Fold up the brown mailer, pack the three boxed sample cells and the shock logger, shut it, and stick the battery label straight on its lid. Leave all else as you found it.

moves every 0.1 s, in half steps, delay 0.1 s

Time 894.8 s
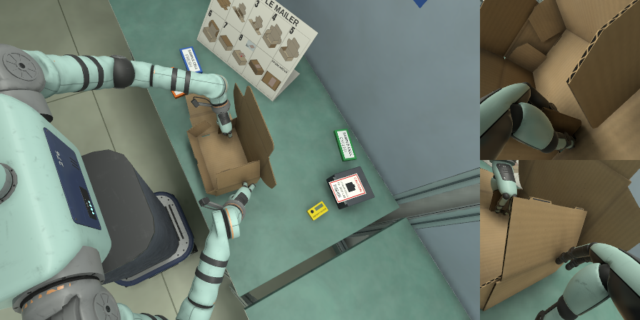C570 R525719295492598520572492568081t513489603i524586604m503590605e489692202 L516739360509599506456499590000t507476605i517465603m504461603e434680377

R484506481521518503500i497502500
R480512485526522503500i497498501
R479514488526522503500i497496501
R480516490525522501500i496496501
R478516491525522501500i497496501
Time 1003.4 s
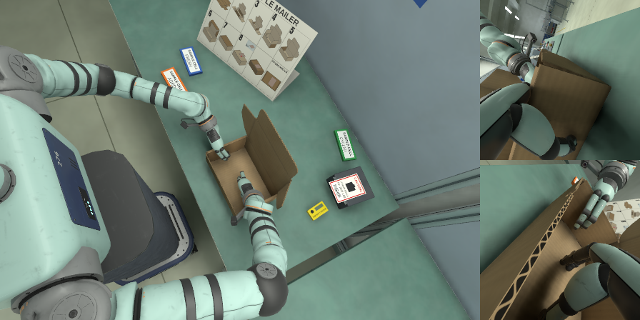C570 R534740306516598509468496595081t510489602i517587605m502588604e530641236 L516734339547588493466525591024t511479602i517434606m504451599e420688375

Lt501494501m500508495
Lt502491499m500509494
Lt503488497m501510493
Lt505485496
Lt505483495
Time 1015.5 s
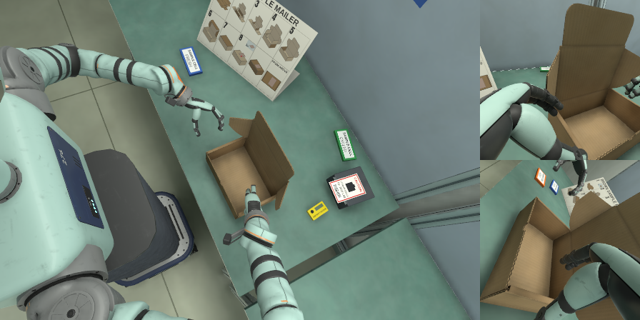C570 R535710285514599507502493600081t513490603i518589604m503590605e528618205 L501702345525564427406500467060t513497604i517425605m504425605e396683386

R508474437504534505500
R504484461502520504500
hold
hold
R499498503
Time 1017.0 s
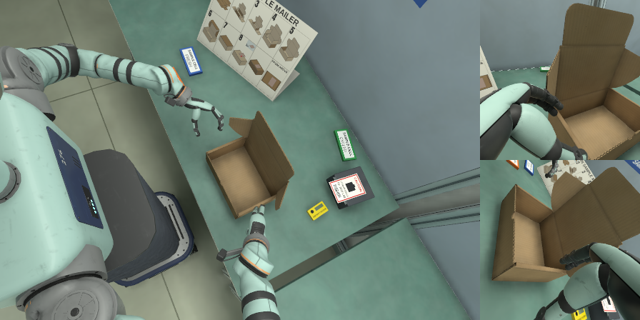C570 R536705272512599506525491596081t513490603i518589604m503590605e521617190 L501702345525564427406500467060t513497604i517425605m504425605e396683386

L495498513514504496500e496506495
L489498532531514492500e490514485
L476498553549522488500e483520477
L464502573564528485500e473524471
L450508590574534487500e469528464
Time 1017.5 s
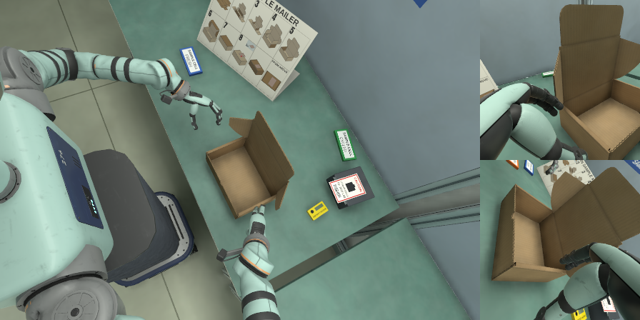C570 R536705272512599506525491596081t513490603i518589604m503590605e521617190 L497703354522581446403514481060t513497604i517424605m504425605e392686381

L436510599578538492500e468526460
L427512599573538496500e467522463
L427512588563534501500e471518467
L437510568548526504500e479512474
L458506542531518505500e488506484
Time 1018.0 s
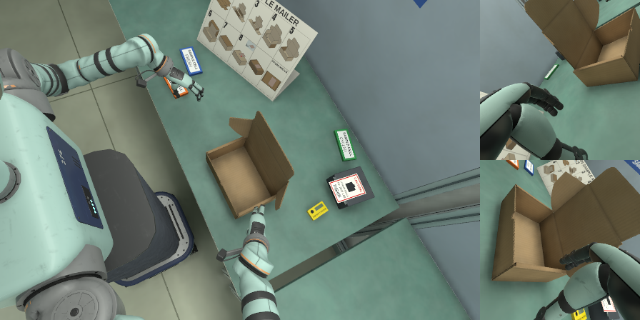C570 R536705272512599506525491596081t513490603i518589604m503590605e521617190 L479707381517598499405517525060t513497604i517424605m504425605e383692371

L480502518e497502495
hold
hold
L500496500502500499500
hold
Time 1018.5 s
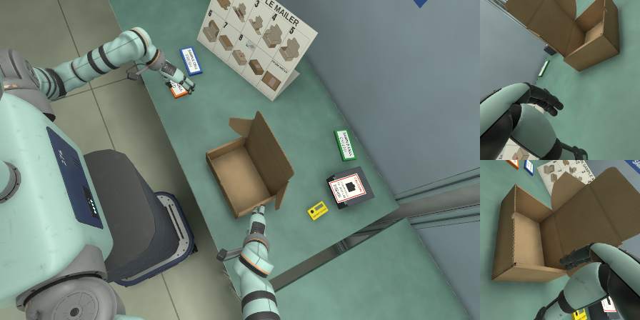C570 R536705272512599506525491596081t513490603i518589604m503590605e522617190 L476708385515599507406512532060t513497604i517424605m504425605e383692370

R498496501 L497496499500500500500
R498498510501498497500
R497498521502496495500 L497498499
R498496532501494493500e510524511
R496496544502492490500e510536513 Le502500499
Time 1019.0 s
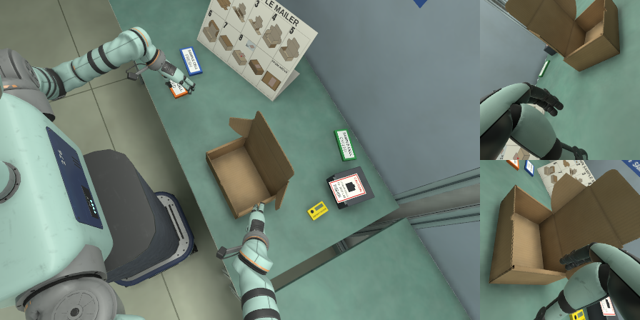C570 R536705275515599507523489597081t513490603i518589604m503590605e523620192 L475708385516598508406512532060t513497604i517424605m504425605e383692370

R494494552503490488500e510546511
R492490557505492487500e507558510
R491486560506494488500e502572510
R492482557506494490500e495584509
R494480549505496491500e488590503
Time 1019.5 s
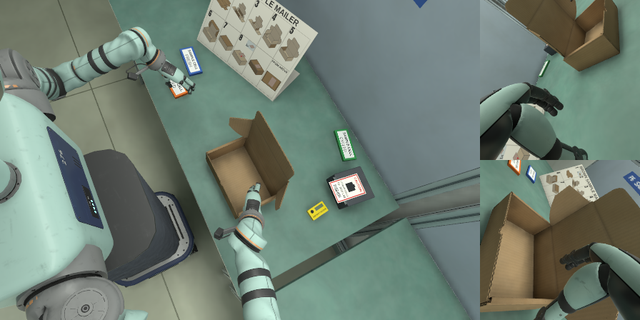C570 R535703291524597512515485598081t513490603i518589604m503590605e524637196 L475708385516598508406512532060t513497604i517424605m504425605e383692370

R500478538504500494500e479596503
R507476523505502496500e468602498
R514478502504504498500e456602492
R523482478504506503500e443600487
R530488455502506504500e432596483
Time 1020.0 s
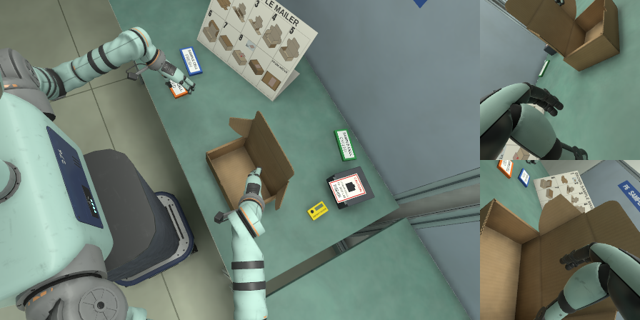C570 R537698297526596514515482597081t513490603i518589604m503590605e515663194 L475708385516598508406512532060t513497604i517424605m504425605e383692370

R532498432500508504500e425588482
R530508413499510507500e418580481
R525514399497510508500e415568480
R520522389497508508500e415556480
R512526386496508506500e418546481
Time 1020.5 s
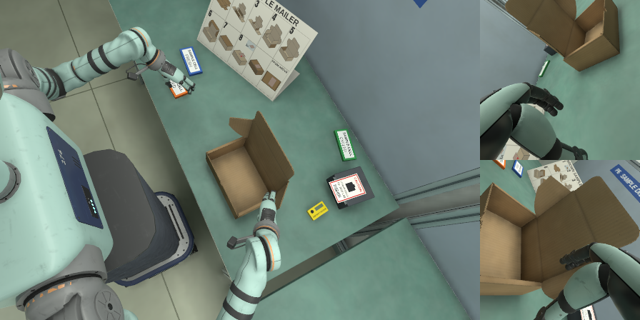C570 R545699278520597512522483596081t513490603i518589604m503590605e497680190 L475708385516598508406512532060t513497604i517424605m504425605e383692370

R503524390495508504500e424536485
R496522402495508504500e434524487
R492520418497506504500e446516488
R492514435496504502500e460512490
R494508459496504502500e476508496
